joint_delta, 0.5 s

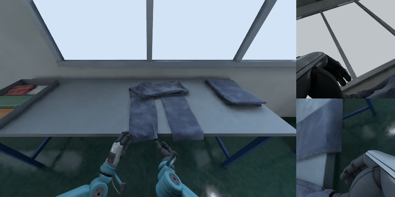R joints 4 15 -53 117 139 75 5, 422 -67 -2, 88 42 -22, 15 -69 -71, 31, tips 15 23 124, 21 70 126, 4 70 125. L joints 14 41 -66 107 75 54 -42, 428 98 40, 83 -43 -36, -40 2 -92, 29, tips 15 -25 124, 21 -69 125, 4 -69 125. Torso joints 273. Base. Head 0 40. Camera 167 0 537, 77 0 -64, 0 -100 0

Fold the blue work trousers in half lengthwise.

R529526434467384521430501t500499500i500500500m500500500 L506530500523513468507503t500502501i500498500m500499500 B500500500
